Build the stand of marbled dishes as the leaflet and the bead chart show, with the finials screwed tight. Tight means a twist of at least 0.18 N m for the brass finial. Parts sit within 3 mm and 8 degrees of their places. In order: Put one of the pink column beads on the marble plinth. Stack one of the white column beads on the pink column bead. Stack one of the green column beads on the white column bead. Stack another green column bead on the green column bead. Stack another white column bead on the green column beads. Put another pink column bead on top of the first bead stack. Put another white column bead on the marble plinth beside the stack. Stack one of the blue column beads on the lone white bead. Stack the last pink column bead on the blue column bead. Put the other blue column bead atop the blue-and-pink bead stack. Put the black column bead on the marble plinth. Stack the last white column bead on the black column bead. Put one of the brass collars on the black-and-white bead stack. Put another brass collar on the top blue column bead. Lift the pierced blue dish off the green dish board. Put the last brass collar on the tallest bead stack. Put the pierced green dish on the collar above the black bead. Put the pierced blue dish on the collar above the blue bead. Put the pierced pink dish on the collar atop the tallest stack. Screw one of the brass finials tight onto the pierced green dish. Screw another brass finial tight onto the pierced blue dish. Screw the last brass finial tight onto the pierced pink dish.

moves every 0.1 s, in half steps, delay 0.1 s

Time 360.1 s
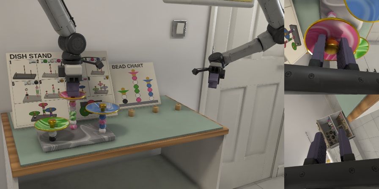C517 R588583582474544414513590542026e668519609 L443578501500600500533500406025e420458477

L500502500500528500500
L500502500500530500500
L500500500500530500500
L500500500500530500500
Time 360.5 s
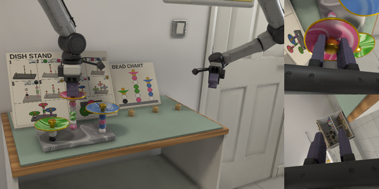C517 R588583582474544414513590541026e668519609 L443578501500600500515500401025e420458477

L500500500500530500500
L500500500500530500500
L500500500500528500500
L502500499499526498500
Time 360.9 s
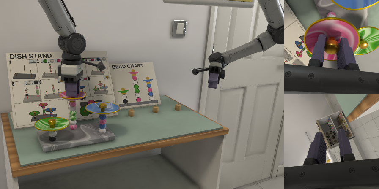C517 R587583582474544414513590541026e668519609 L443578501500600499494499400025e420458477

L502500499500518500500
hold
hold
hold
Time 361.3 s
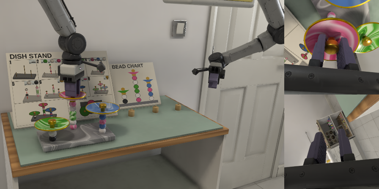C517 R588583582474544414513590541026e668519609 L443578501500600500485499401025e420458477

L500500500499512498500
L500500500499524498500
L499500498500530500500
L498500501500530500500
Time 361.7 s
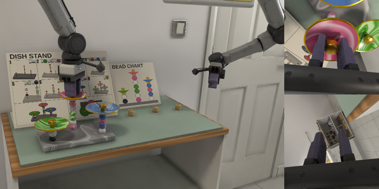C517 R588583582474544414513590542026e668519609 L443578501500600499475499403025e420458478

L498500501500528500500
L498502501500528500500
L500502500500528500500
L500502500500530500500
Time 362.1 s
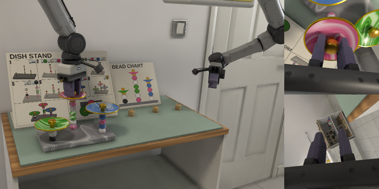C517 R587583582474544414513590541026e668519609 L443578501500600499456499410025e420458478

L500502500500530500500
L500502500500528500500
L502502499500518500500
hold
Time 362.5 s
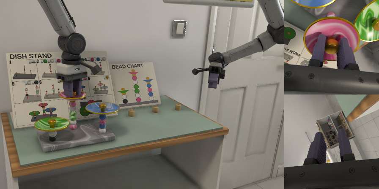C517 R588583582474544414513590542026e668519609 L443579501500600499440499420025e420458478

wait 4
L500500500
hold
hold
hold
L500500500500506500500
L500500500500516500500
L500500500500526500500
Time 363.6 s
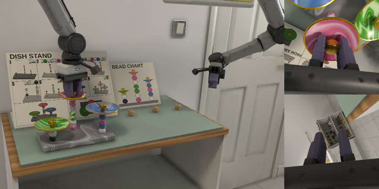C517 R588583582474544414513590541026e668519609 L443579501500600499438499422025e420458478

L500500500500526500500
L500500500500520500500
L500500500500496500500
hold
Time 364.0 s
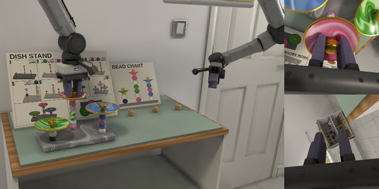C517 R588583582474544414513590542026e668519609 L443578501500600499426499432025e420458478

hold
hold
hold
L500500500500500500514
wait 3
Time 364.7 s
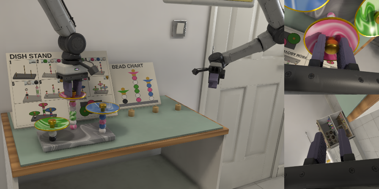C517 R588583582474544414513590541026e668519609 L443578501500600499429499429025e420458478

hold
hold
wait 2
L500500500500498500500
L500500500500496500500
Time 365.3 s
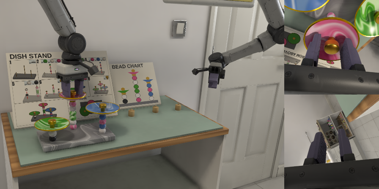C517 R588583582474544414513590541026e668519609 L443578501500600499429499429039e420458478

hold
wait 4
L500500500500500500461
hold
hold
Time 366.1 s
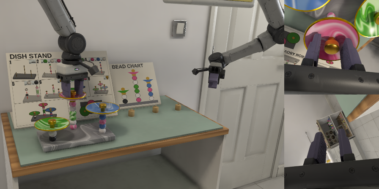C517 R588583582474544414513590541026e668519609 L443578501500600499431499428039e420458478

hold
hold
hold
hold
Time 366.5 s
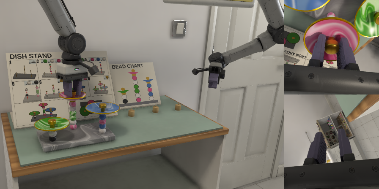C517 R588583582474544414513590541026e668519609 L443578501500600499430499428025e420458478

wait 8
L500500500500504500500
L500500500500514500500
L500500500500522500500
L500500500500496500500
hold
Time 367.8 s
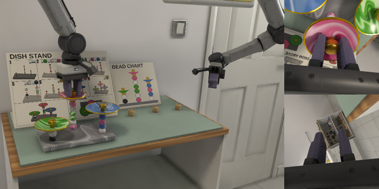C517 R588583582474544414513590542026e668519609 L443578501500600499425499434025e420458478

hold
hold
hold
L500500500500500500515
L500500500500500500514
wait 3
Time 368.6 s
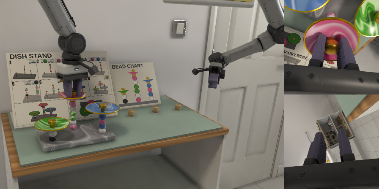C517 R588583582474544414513590541026e668519609 L443578501500600499429499430028e420458478

hold
hold
hold
L500490500
L500476496500500500521
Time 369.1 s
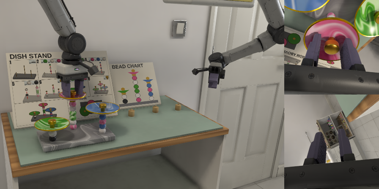C517 R588583582474544414513590541026e668519609 L443578501500600499429499430039e420458478

L497456483
L494442468
L490438454
L490442450
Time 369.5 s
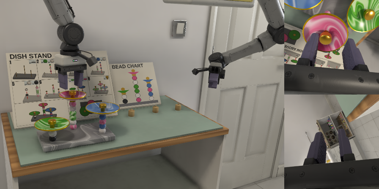C517 R588583582474544414513590541026e668519609 L442569497500600499429499430052e418448482

L493458459
L496472472
L499488487
L500496496
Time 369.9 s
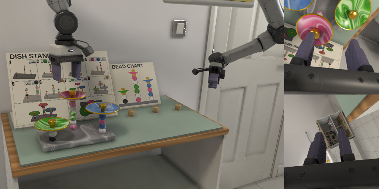C517 R588583582474544414513590541026e668519609 L441561489500600499429499430060e420436484

hold
hold
hold
hold
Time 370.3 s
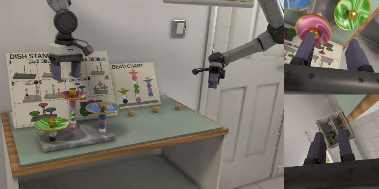C517 R588583582474544414513590541026e668519609 L441560489500600499429499430060e420435484

hold
hold
hold
hold
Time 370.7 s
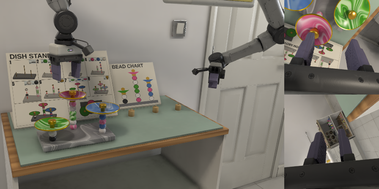C517 R588583582474544414513590541026e668519609 L441560489500600499429499430060e420435484

done
